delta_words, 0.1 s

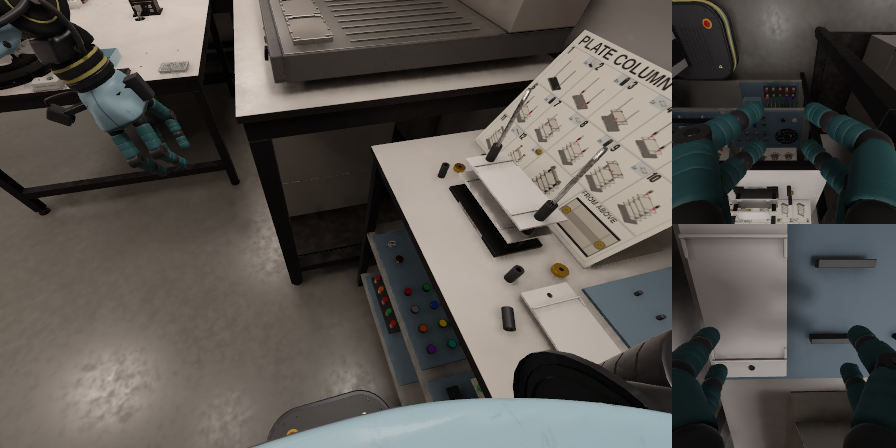R 720 408 173, -2 100 0, -97 -2 -23, 105, tips 18 -60 131, 19 60 131, -19 60 131, -19 -61 131. L -279 304 372, 25 97 6, -22 -1 98, 32, tips 18 24 131, 19 -24 131, -19 -24 131, -19 24 131. Base. Camera 495, 0 80 60, 100 0 0

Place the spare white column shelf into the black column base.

R right 32 down 11 away 6 tipright 1 open 1t500500500i500500500m500501500r500500500 L right 0 tipaway 0i500500500m500500500r500501500 B500500500
